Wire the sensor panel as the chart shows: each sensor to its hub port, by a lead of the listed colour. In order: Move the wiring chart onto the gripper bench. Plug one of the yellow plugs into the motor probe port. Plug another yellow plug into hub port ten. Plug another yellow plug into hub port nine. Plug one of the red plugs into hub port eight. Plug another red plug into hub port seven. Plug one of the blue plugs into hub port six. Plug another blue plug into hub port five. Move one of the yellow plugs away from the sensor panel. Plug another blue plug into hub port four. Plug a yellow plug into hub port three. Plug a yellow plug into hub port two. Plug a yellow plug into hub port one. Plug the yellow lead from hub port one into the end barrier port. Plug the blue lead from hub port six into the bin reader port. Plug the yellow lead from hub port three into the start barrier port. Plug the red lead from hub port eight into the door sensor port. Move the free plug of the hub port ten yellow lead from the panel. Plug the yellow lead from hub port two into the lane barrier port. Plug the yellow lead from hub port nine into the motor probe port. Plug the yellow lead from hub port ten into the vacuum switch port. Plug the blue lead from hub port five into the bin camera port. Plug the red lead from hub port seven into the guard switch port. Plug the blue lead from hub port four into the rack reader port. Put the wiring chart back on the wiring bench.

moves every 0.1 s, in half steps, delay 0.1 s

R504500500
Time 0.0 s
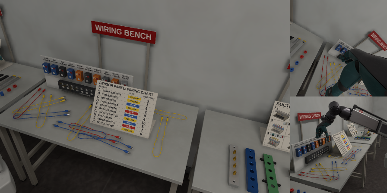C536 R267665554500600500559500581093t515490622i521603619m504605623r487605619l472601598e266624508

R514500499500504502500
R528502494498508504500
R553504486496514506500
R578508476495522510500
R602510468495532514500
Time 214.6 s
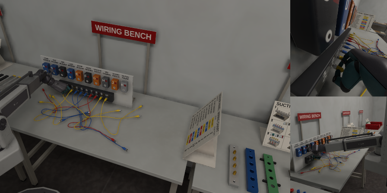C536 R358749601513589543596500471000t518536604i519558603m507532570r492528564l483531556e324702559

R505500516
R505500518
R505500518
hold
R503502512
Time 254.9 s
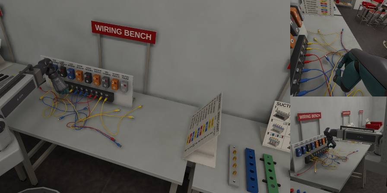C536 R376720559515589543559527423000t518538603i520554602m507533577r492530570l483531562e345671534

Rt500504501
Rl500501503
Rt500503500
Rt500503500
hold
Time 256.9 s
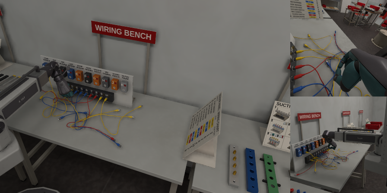C536 R386728556530591530541517410000t518537604i519557603m507533579r492530571l483530562e350678540

R542576477483536489500m500501503r500501503
R538570479485534489500m500501503r500501503l500501502
R529554484487524493500t500499500m499503505l500501502
R519538490492514497500m499502504l500501502
R510518495496506498500l500501503
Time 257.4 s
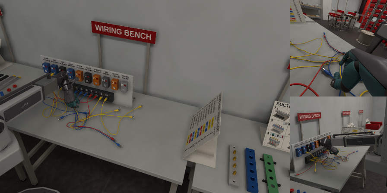C536 R395745550543590508515501401009t518528604i518568605m506535585r492532577l482532569e359697549

R504506498l500501502
hold
hold
R514510503500502500500t500502500i500498500
R527522508500504500500t500503499i500497499m500500499r500499499l501500500
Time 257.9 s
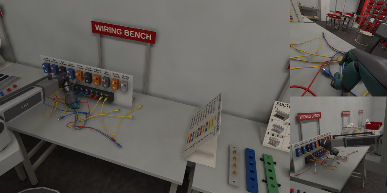C536 R396747550544590506514500401010t518527604i518568605m506536587r492532578l482532570e360700550

R539532511500504500500t500501500i500499500m500501500r500499500
R543536513500504500500t500501499i500498499m500500499r500499499
R537536513500504500500t500499500i499500500m500500501r499500500l500500501
R527532510i500499500
R514526505i500500501
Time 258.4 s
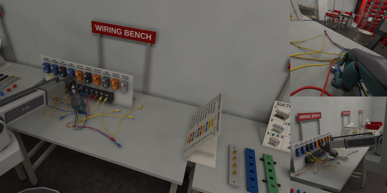C536 R405756553544590504510500400007t518529604i518566605m506536586r491531578l482532570e368707555

R506522500i500501500
R500516496
R500512494t500499500i500502500r500500499
R500510494
R502512494t500499500
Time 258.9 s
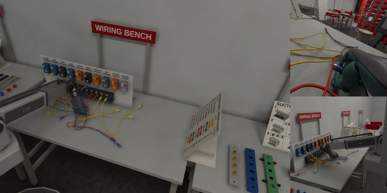C536 R406761552545589504510500400008t518528604i518568605m506536587r491531578l481532571e370711555

R504512496
R504510496
R502508498
R504508500i499501501
Rt500502500i499500501
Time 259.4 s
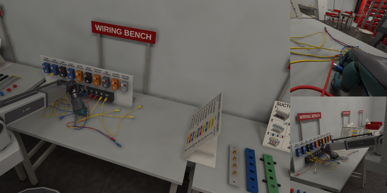C536 R406762551545589504510500400008t518528604i518567604m506536587r491531578l482532571e370713554

Rt500505501i500497501
hold
Ri500496500
R502508502t499502500i499501501
Rt499502500
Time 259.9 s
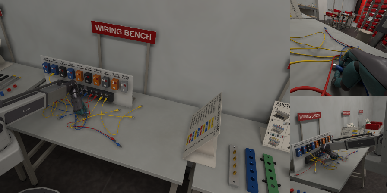C536 R406762551545589504510500400003t518532604i518564604m506536587r491531578l482532571e370713554

Rt499502500
R502506506t499503500
R503506510
R503506512t500502500
R503506514t500498500
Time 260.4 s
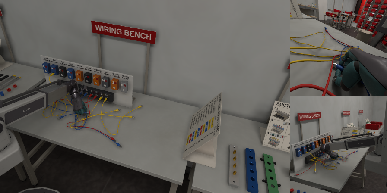C536 R406762552544589504510500400000t517536604i518567604m506536587r491531578l481532571e370713555

Rt500500499i500497500m500499497r500499497l501500498
R502508506t500495500m500501500r500500499l501500500
hold
Rt500500501i500501501m500501501r500500501
Rt500504500
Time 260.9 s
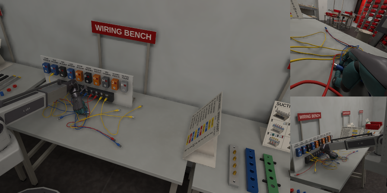C536 R406762553545589504510500400004t518532604i518566604m506537587r491531578l482532570e370713556

hold
hold
Ri499501501
R502506502
R500504502
R496502502t500501500
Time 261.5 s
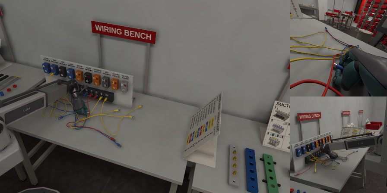C536 R406762553545589504510500400000t518537603i518567604m506537587r491531579l482532570e370713556

R492500503
R490496501
R490488501
R494478500
R498468500
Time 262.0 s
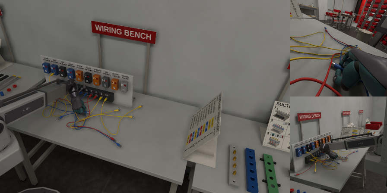C536 R404761554544589504510500400000t518538604i518568605m506537587r491531579l482532570e368712556

R500460500
R500454500t500498499i500498499m500499499r500500499
R502454500t500497501i500499500m500499500
R502460500t500501501i501496500
R502476500t500502501i501496500m500500501
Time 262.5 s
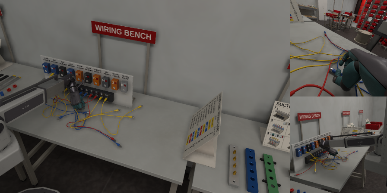C536 R403750554544590505510500400000t518536603i518567605m506536586r491531578l482532570e367703555

Ri501495499
Ri500495499
Ri500495499
Ri500496499
R502500500t500492501i499505501
